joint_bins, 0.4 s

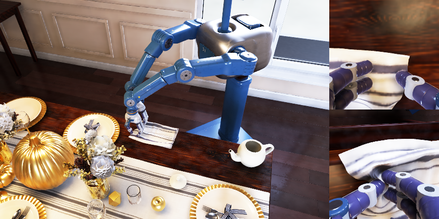R joints 106 -19 62 35 -45 -143, 614 13 24, -5 33 -94, -71 65 27, 0, tips 0 -7 146, 12 5 148, -12 5 148. L joints 97 -18 37 -5 -58 151, 682 67 31, 4 10 -99, 65 -76 -5, 27, tips 0 23 146, 12 -22 147, -12 -22 146. Torso joints 704. Camera 1003 1125 1220, -32 -66 -68, -89 46 -2

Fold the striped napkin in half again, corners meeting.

127 129 126 127 127 129 0 128 128 128 128 128 128 128 128 128 110 129 105 122 118 129 55 128 128 128 128 128 128 128 128 128 128
